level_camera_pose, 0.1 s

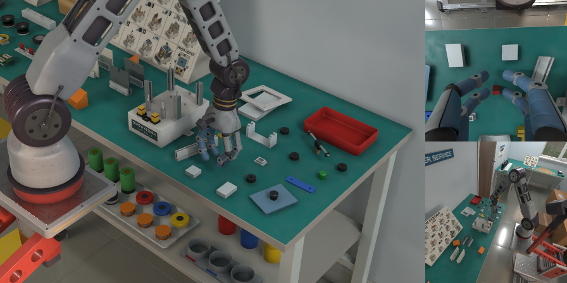R 34 1062 1370, -9 99 -10, -75 0 66, 23, tips 18 -19 147, 18 20 147, -18 19 147, -18 -20 147. Base. Camera 1100, 1 59 80, 100 -2 0
R509765593491599490425500566023t500500500i500500500m500500500r500500500 B500500500

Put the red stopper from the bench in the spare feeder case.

R509766593491599490425500566005t500505498i500491497m500491497r500509497
